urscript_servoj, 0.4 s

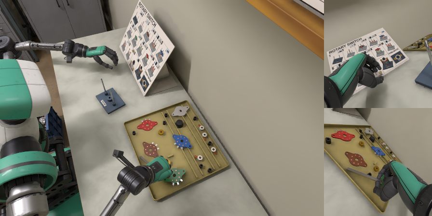R joints 4 88 42 116 91 -72 11, 541 -361 39, 2 1 -100, 96 26 2, 0, tips 18 35 106, 19 55 108, 7 45 65, -10 42 58, -22 41 52. L joints 112 97 -79 133 73 -20 35, 569 224 78, 50 -43 -75, -75 22 -63, 20, tips 15 -30 124, 21 -64 125, 4 -65 125, -12 -65 122, -27 -67 109. Torso joints 55. Base. Camera 432 -577 806, 27 51 -82, 89 -45 2
servoj([0.0652, 1.5348, 0.7332, 2.0236, 1.5834, -1.2590, 0.1880]) # right
rq_move(255) # right
set_thumb([0.018, 0.035, 0.106]) # right
set_index([0.019, 0.055, 0.108]) # right
set_middle([0.007, 0.045, 0.065]) # right
set_ring([-0.010, 0.042, 0.058]) # right
set_little([-0.022, 0.041, 0.052]) # right
servoj([1.9487, 1.6950, -1.3855, 2.3284, 1.2805, -0.3407, 0.6160]) # left
rq_move(203) # left
set_thumb([0.015, -0.030, 0.124]) # left
set_index([0.021, -0.064, 0.125]) # left
set_middle([0.004, -0.065, 0.125]) # left
set_ring([-0.012, -0.065, 0.122]) # left
set_little([-0.027, -0.067, 0.109]) # left
set_torso([0.055])
set_base([0.000, 0.000, 0.0000])

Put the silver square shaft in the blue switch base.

servoj([0.0874, 1.5752, 0.7484, 2.0280, 1.6170, -1.2784, 0.2222]) # right
rq_move(254) # right
set_thumb([0.018, 0.038, 0.105]) # right
set_index([0.019, 0.051, 0.106]) # right
set_ring([-0.011, 0.042, 0.058]) # right
set_little([-0.021, 0.040, 0.053]) # right
rq_move(202) # left
set_thumb([0.015, -0.029, 0.124]) # left
set_middle([0.004, -0.064, 0.125]) # left
